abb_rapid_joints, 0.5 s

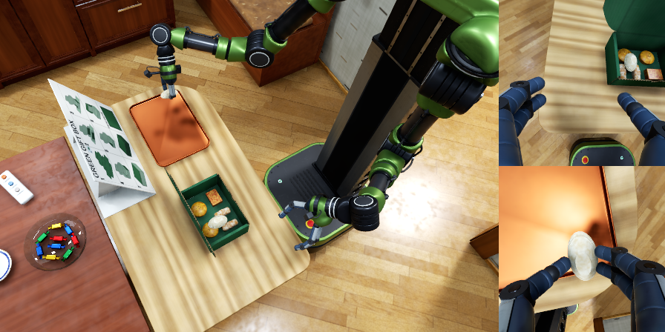R joints 37 24 75 40 -110 73, 534 -478 93, 7 -1 -100, -20 -98 0, 28, tips 0 -21 144, 12 24 146, -12 24 146. L joints 24 -12 128 57 -97 66, 478 241 204, 64 -9 -76, -7 -100 6, 89, tips 0 54 146, 12 -53 147, -12 -52 147. Torso joints 638. Base. Camera 848 448 1319, -30 -36 -88, -85 53 7
T_ROB_R: MoveAbsJ [37.4,23.9,74.8,40.0,-109.9,73.1], vmax, fine, tool0;
T_ROB_R: g_MoveTo 28.2;
T_ROB_R: Set_thumb [0.0,-21.4,144.3];
T_ROB_R: Set_index [11.5,23.5,146.3];
T_ROB_R: Set_middle [-11.5,24.1,146.3];
T_ROB_L: MoveAbsJ [23.6,-12.2,128.0,56.9,-97.3,65.9], vmax, fine, tool0;
T_ROB_L: g_MoveTo 88.8;
T_ROB_L: Set_thumb [0.0,53.5,145.5];
T_ROB_L: Set_index [11.5,-52.6,146.9];
T_ROB_L: Set_middle [-11.5,-52.1,147.0];
Set_torso [637.8];
Set_base [0.0,0.0,0.0];

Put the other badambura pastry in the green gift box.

T_ROB_R: MoveAbsJ [23.8,17.1,87.8,42.2,-107.4,84.5], vmax, fine, tool0;
T_ROB_R: g_MoveTo 11.8;
T_ROB_R: Set_thumb [0.0,-15.0,142.5];
T_ROB_R: Set_index [11.5,18.3,144.8];
T_ROB_R: Set_middle [-11.5,17.9,144.7];
T_ROB_L: g_MoveTo 89.2;
T_ROB_L: Set_thumb [0.0,53.8,145.5];
T_ROB_L: Set_index [11.5,-52.6,146.8];
T_ROB_L: Set_middle [-11.5,-52.5,147.0];
Set_base [0.0,-0.2,0.0];
